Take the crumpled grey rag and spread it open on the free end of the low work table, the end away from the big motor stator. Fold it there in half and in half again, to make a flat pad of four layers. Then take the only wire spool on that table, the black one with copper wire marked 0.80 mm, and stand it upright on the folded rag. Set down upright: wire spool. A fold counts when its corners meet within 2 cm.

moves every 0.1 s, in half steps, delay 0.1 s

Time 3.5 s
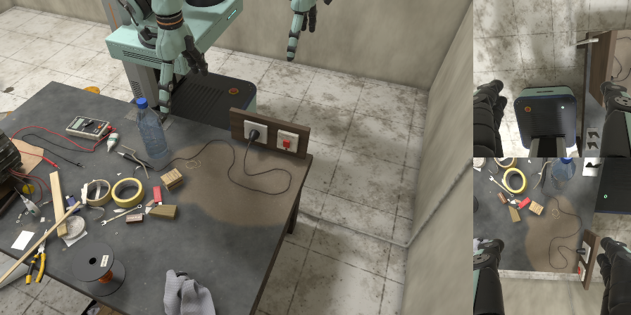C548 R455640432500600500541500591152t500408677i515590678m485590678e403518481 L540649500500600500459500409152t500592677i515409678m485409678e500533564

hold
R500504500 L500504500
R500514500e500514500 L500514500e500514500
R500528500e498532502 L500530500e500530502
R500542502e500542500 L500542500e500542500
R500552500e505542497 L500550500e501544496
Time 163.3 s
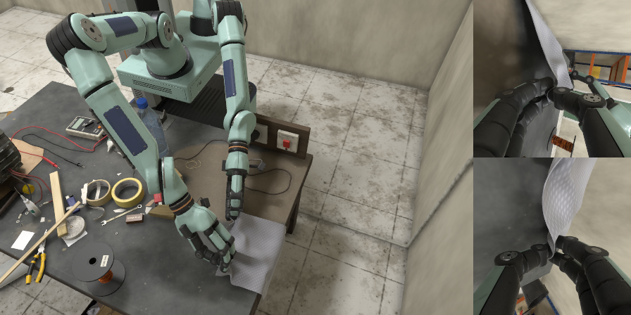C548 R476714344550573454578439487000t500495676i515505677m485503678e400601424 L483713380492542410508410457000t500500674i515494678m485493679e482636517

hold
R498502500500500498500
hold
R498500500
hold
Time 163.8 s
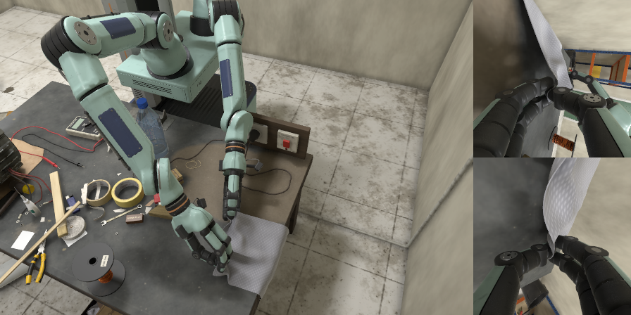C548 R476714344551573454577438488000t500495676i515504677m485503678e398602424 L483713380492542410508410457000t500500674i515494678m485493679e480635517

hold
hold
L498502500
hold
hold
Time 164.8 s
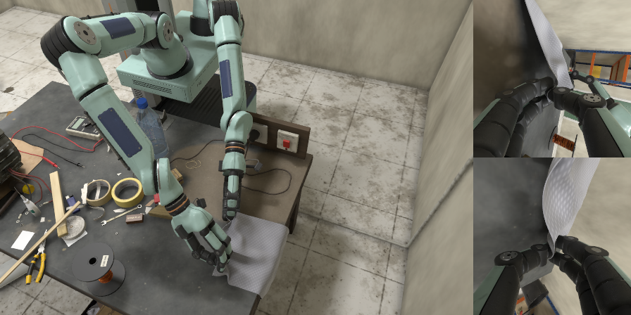C548 R476714344551573454577438488000t500495676i515504677m485503678e398602424 L482713380492542410508410457000t500500674i515494678m485493679e480636517

hold
hold
hold
R495500503 L496498501
R487502506 L489498502500502500500
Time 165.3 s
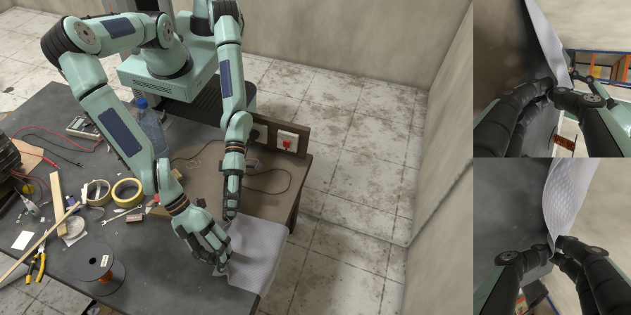C548 R475714344551573454578438488000t500495676i515505677m485503678e397602424 L482713380492542410508410457000t500500674i515494678m485493679e480636517

R475504506500500498500 L477498504
R467506505501500496500 L469502505500502498500
R456510507501500496500 L457504505
R454512509499500496500 L454508509502502498500
R450510508499500496500 L450506508502502498500
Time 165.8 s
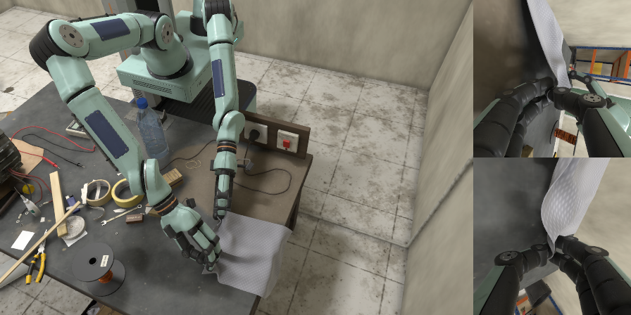C548 R466716346552571453576436488000t500495676i515505677m485503678e386605426 L473714382491543410507410457000t500500674i515494678m485493679e473633517

R450508508499500494500 L450504508502502498500
R450508508 L450506508
R450508508 L452504509
R452506509 L450504508502502498500
R452506509500500498500 L450504506
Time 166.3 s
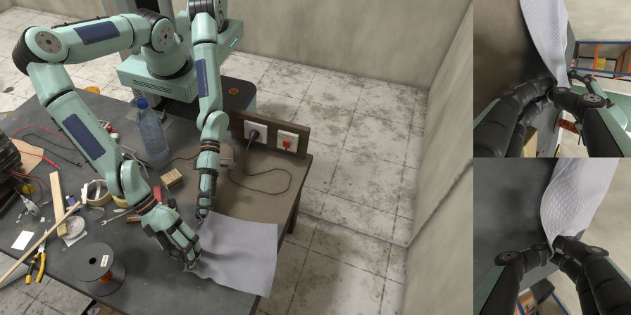C548 R452718348554570453574434488000t500495676i515505677m485503678e371611431 L459715384490544411505411455000t500500674i515494678m485493679e462631517

R456506507501500496500 L456504507502502500500
R461506506 L462504508
R473504504 L473500504
R483502503 L484500501
L494500501
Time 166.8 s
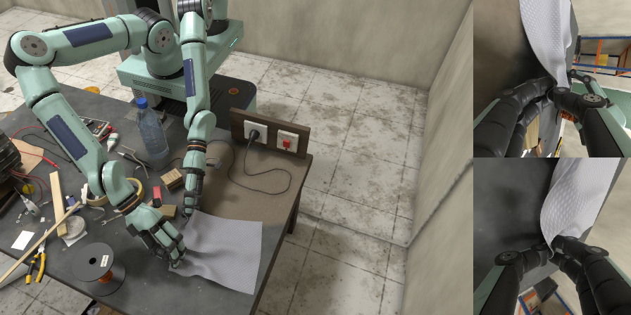C548 R444719349555569453573433488000t500495676i515505677m485503678e362615435 L451716385489545411505411454000t500500674i515494678m485493679e455630517

R498500502
hold
hold
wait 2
R500500498
R499498496
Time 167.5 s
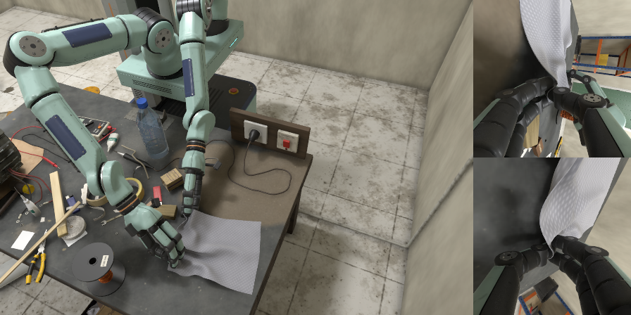C548 R443720349555569453573433488000t500495676i515505677m485503678e361615436 L450716385489545411505411454000t500500674i515494678m485493679e455630517

R499498492
R497498491
R499498492
R499498492
R499498492
